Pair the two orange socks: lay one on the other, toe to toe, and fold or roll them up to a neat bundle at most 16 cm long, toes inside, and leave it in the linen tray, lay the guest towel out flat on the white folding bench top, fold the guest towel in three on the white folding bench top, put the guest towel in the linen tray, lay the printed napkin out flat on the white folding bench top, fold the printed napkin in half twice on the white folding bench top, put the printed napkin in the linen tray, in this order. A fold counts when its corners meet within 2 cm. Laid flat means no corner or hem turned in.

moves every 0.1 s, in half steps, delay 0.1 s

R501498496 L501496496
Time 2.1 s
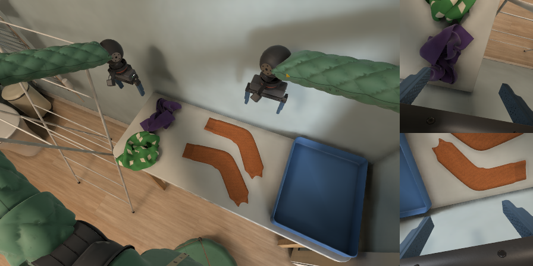C560 R545664370501600500410501543110e622571274 L407679412500600500410500543110e323580327

R501494496 L499494496
R501486497e494500515 L499486496e515486514
R501476497e494488515 L501474497e516474516
R501466496e494476515 L501462497e516462516
R501458496e494470515 L501456496e516458516
R501448497e494464513 L501448496e515452514
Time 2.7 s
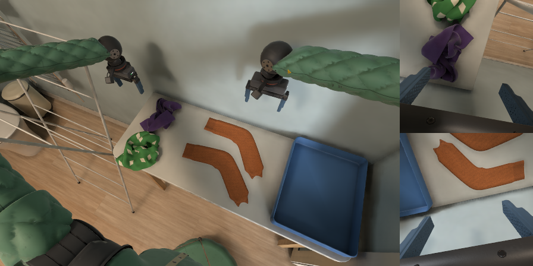C560 R545658370501600499410501543110e622565274 L407673412500600500410500543110e322574327

R501444497e493464511 L499444496e514450512
R501450496e494468513 L499448496e514454512
R501456496e494470515 L501454496e513456515
R501456497e494468515 L501454496e516454516
R501454497e494466515 L499452496e516452516
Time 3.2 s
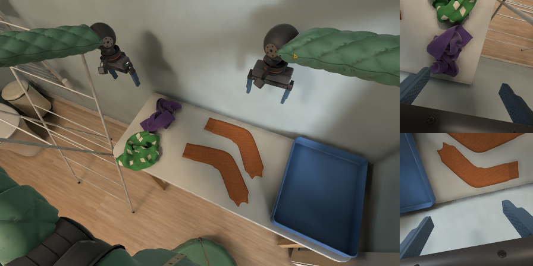C560 R545645370501600499410501543110e622553274 L407661412500600500410500543110e322562327

R501454497e494466515 L499452496e515452514
R501452496e494466515 L501452496e516452516
R501452496e492466515 L501450496e516452516
R501456496e492466515 L501454496e516454516
R501456497e492468515 L501454496e516454516
